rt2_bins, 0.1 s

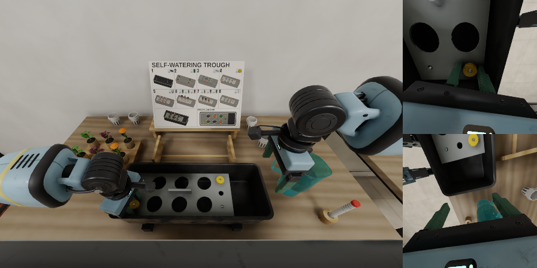R 350 -203 1042, 0 0 -100, 100 0 0, 99. L 305 220 902, 0 0 -100, -97 24 0, 36. Base. Head 0 46. Camera 136 0 1409, 70 0 -72, 0 -100 0

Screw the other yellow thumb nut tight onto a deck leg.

0 128 128 128 128 128 128 24 128 128 128 128 128 128 171 128 128 128 128 128
